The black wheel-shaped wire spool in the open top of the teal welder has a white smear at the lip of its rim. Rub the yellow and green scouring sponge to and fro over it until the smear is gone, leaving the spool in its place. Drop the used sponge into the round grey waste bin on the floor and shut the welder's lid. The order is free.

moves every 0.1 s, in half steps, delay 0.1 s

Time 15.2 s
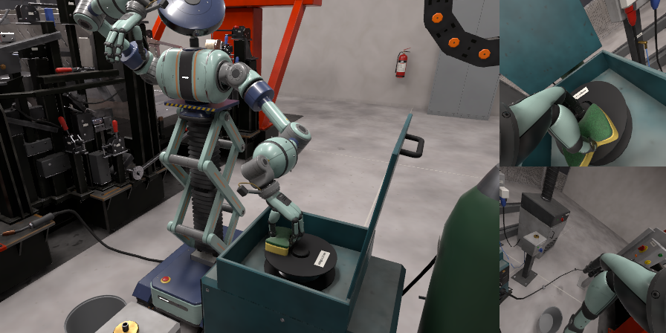C522 R407523532500600501454501411096t515488623i521606624m504606625r487607622e353489604 L527639461501600500412500547034t518487626i521437626m504439626r487442623e545590548

L496508491
L476510456
L468508444
hold
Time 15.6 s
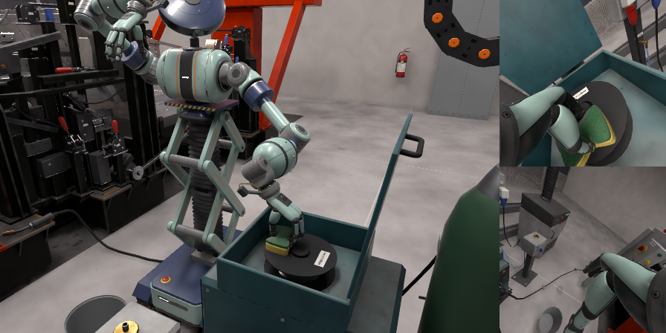C522 R407523532500600501454501411096t515488623i521606624m504606625r487607622e353489604 L523639452501600501411500547033t514486625i521437626m504439626r487442623e538591543

L507506519
L529504553
L536506565
L522506541
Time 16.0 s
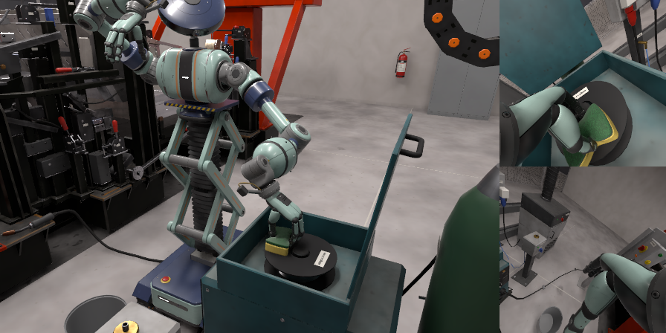C522 R407523533500600501454501411096t515488623i521606624m504606625r487607622e353489604 L528639461501600500412501547034t518487626i521437626m504439626r487442623e545590549

L496508491
L476510456
L468510444
L480508469500500500500
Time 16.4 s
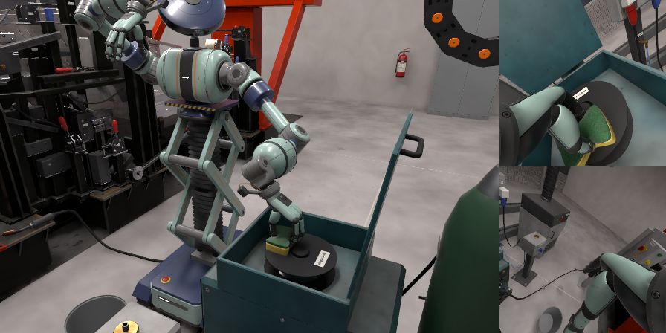C522 R407523533500600501454500411096t515488623i521606624m504606625r487607622e353489604 L524640453501600501411500546033t514486625i521437626m504439626r487442623e537591543

L507504519
L527504554
L536506565
hold
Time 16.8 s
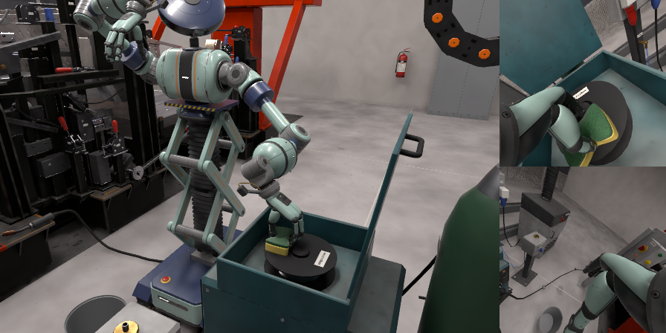C522 R407523532500600501454501411096t515488623i521606624m504606625r487607622e353489604 L527639460501600500412500547034t518487626i521437626m504439626r487442623e545591549

L496508491
L476510456
L466510445
L475508473
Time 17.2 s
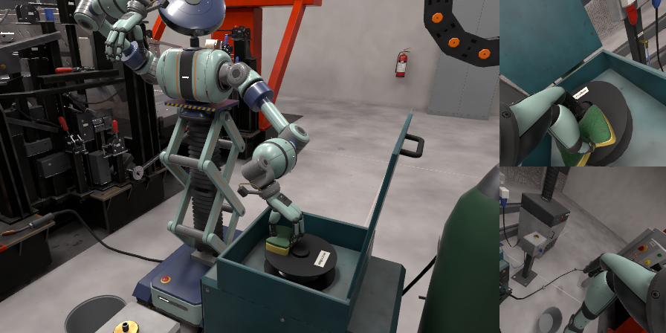C522 R407523533500600501454500411096t515488623i521606624m504606625r487607622e353489604 L524640454501600501411500546033t514486625i521437626m504439626r487442623e537592543

L494504524
L510504560
L516506575
L507508547
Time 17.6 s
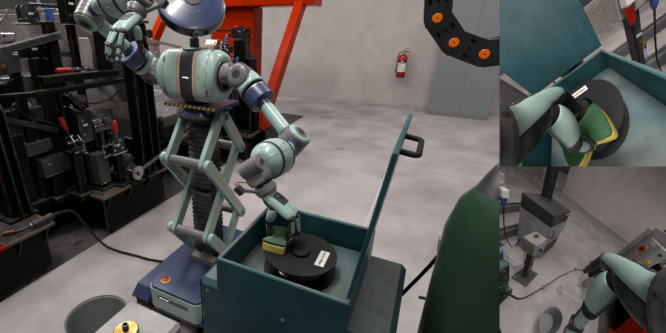C522 R407523532500600501454501411096t515488623i521606624m504606625r487607622e353489604 L524639462501600500412501547033t518486626i521437626m504438626r487442623e544593549

L488508496
L472510460
L464510445
hold
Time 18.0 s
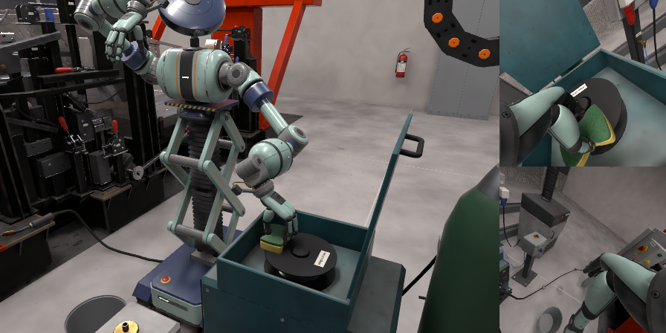C522 R407523533500600501454500411096t515488623i521606624m504606625r487607622e353489604 L520640456501600501411500546033t514486625i521437626m504438626r487442623e536594544

L506506517
L528504551
L536506565
hold
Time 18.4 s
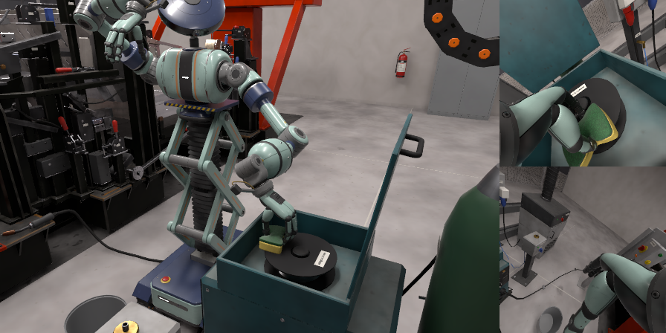C522 R407523533500600501454501411096t515488623i521606624m504606625r487607622e353489604 L523639464501600500411500547033t518486626i521437626m504438626r487442623e543593549

L496508491
L476510456
L468508444
hold
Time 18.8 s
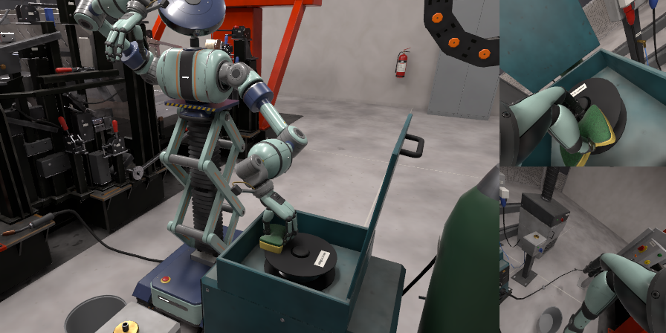C522 R407523533500600501454500411096t515488623i521606624m504606625r487607622e353489604 L519639456501600501411500546033t514486625i521437626m504438626r487442623e536594544

L509506518
L526506552
L536506565
L522506541
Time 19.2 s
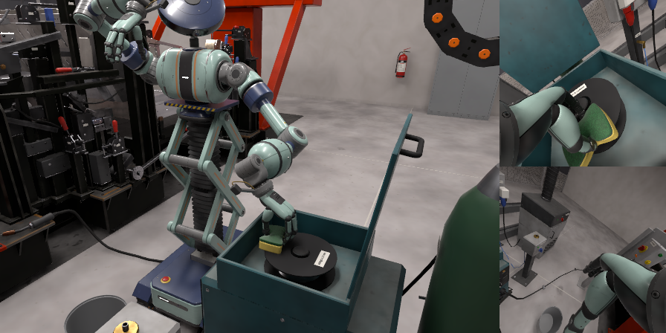C522 R407523532500600501454501411096t515488623i521606624m504606625r487607622e353489604 L523639463500600500412500547034t518486626i521437626m504438626r487442623e543594549

L496508491
L476510456
L468510444
L481508469
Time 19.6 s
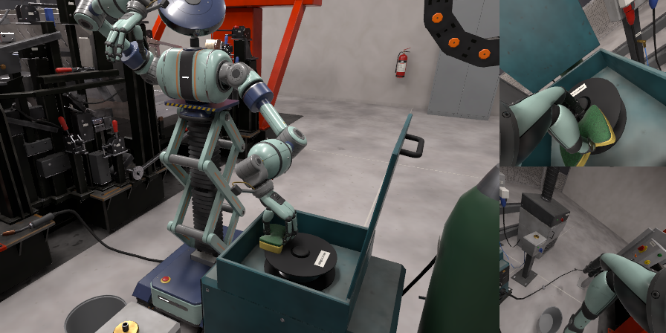C522 R407523533500600501454500411096t515488623i521606624m504606625r487607622e353489604 L519640456501600501411500546033t514486625i521437626m504438626r487442623e535594544

L506504517
L529504553
L536506565
L541506561
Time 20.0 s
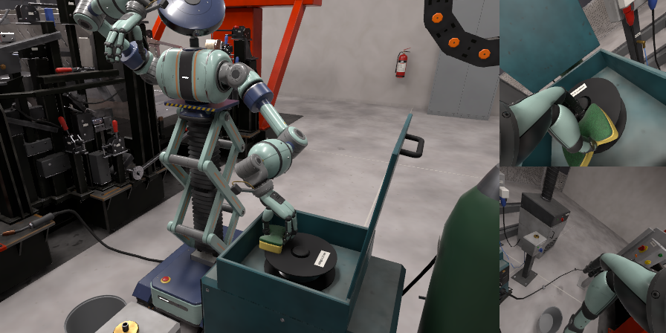C522 R407523532500600501454501411096t515488623i521606624m504606625r487607622e353489604 L523639463501600500412500547034t518486626i521437626m504438626r487442623e542595550

L550506551
L543506535
L524506518
hold
